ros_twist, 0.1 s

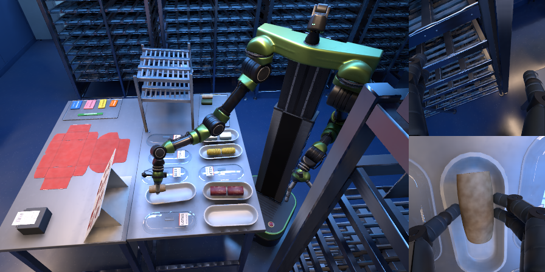R 695 -447 95, 9 -11 -99, -73 -69 1, 41, tips 0 -30 145, 12 29 147, -12 29 147. L 380 249 204, 73 46 -51, 32 -88 -35, 126, tips 0 75 145, 12 -74 147, -12 -74 147. Base. Camera 1212 237 1289, -59 -41 -69, -57 82 0

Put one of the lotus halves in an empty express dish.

right_twist: {linear: {x: -0.024, y: 0.039, z: -0.103}, angular: {x: 0.00, y: 0.00, z: 0.00}}
right_gripper: {position: 0.027}
right_thumb: {thumb_x: 0.000, thumb_y: 0.000, thumb_z: 0.000}
right_index: {index_x: 0.000, index_y: 0.000, index_z: 0.000}
right_middle: {middle_x: 0.000, middle_y: 0.000, middle_z: 0.000}
left_twist: {linear: {x: 0.000, y: 0.000, z: 0.000}, angular: {x: 0.00, y: 0.00, z: 0.00}}
left_gripper: {position: 0.126}
left_thumb: {thumb_x: 0.000, thumb_y: 0.000, thumb_z: 0.000}
left_index: {index_x: 0.000, index_y: 0.000, index_z: 0.000}
left_middle: {middle_x: 0.000, middle_y: 0.000, middle_z: 0.000}
cmd_vel: {linear: {x: 0.000, y: 0.000}, angular: {z: 0.00}}
